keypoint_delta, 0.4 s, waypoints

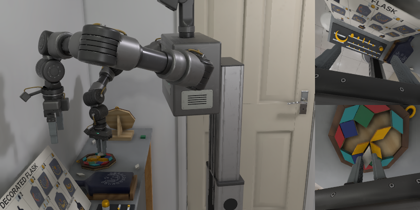R -308 759 1693, 0 100 0, -90 0 43, 20. L -338 419 1087, 0 100 0, -10 0 99, 110. Base. Camera 814, -1 29 96, 100 3 0

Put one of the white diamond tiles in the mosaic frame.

R500511500495499502504499498 L500500500 B500500500
